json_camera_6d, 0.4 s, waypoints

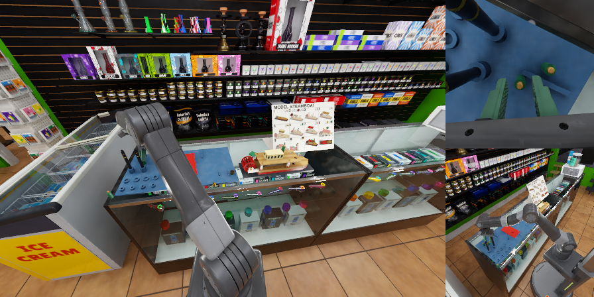R -443 48 820, -20 88 43, -63 -45 63, 30. Head 4 36. Camera 579, 0 -81 -59
{"arm": {"position": [-0.443, 0.048, 0.820], "rotation": [-0.748, 0.150, -0.646, -0.633, -0.453, 0.628], "gripper": 0.030}, "head": [0.069, 0.628]}

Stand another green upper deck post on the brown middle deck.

{"arm": {"position": [-0.442, 0.065, 0.833], "rotation": [-0.748, 0.150, -0.646, -0.633, -0.454, 0.627], "gripper": 0.030}, "head": [0.071, 0.628]}
